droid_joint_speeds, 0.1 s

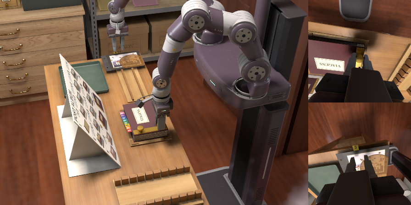R joints 46 45 24 77 1 34 46, 376 -514 925, 0 1 -100, -100 5 0, 28. L joints -19 23 39 102 0 16 -166, 370 84 930, 0 0 -100, 9 100 0, 23. Torso joints 794. Base. Camera 842 1344 2129, -26 -73 -63, -95 32 2

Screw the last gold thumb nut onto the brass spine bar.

[0.00, 0.01, 0.00, -0.01, 0.00, 0.00, 0.00, 0.70, 0.00, 0.00, 0.00, 0.00, -0.01, 0.00, 0.01, 0.65, 0.000, 0.000, 0.000, 0.00]
